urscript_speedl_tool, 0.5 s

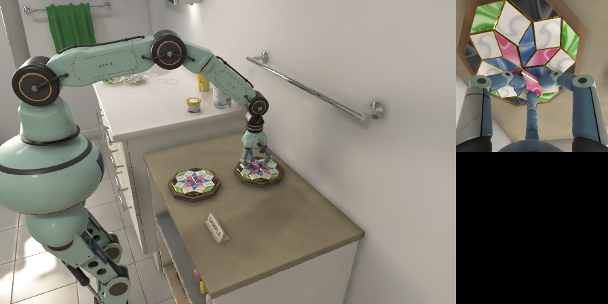R 92 705 1103, 0 100 0, -96 0 27, 22, tips 0 -21 132, 19 9 132, -14 8 131. Base. Camera 732, 0 51 86, 100 1 0

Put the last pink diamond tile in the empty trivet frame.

speedl(in_tool([-0.002, 0.006, 0.001, 0.00, 0.00, 0.00]), a=5)
rq_move(242)
set_thumb([0.000, 0.000, 0.000])
set_index([0.000, 0.000, 0.000])
set_middle([0.000, 0.000, 0.000])
set_base([0.000, 0.000, 0.000])
